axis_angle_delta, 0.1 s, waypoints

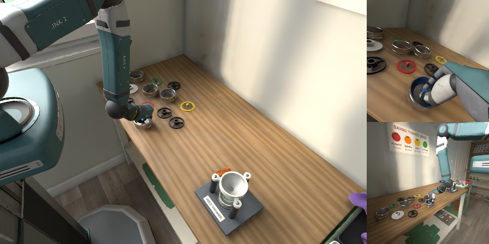R 392 248 29, -5 32 -95, 99 16 0, 1, tips 15 34 124, 16 56 125, 6 44 68. Camera 259 -436 718, 30 62 -72, 90 -43 0

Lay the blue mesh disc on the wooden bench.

position: 0.0 0.0 0.4; rotation: -0.39 -0.38 -0.84 0.3; gripper: 0.0; thumb: 0.1 0.5 -0.2; index: 0.1 -0.6 -0.2; middle: 0.0 0.0 -0.2
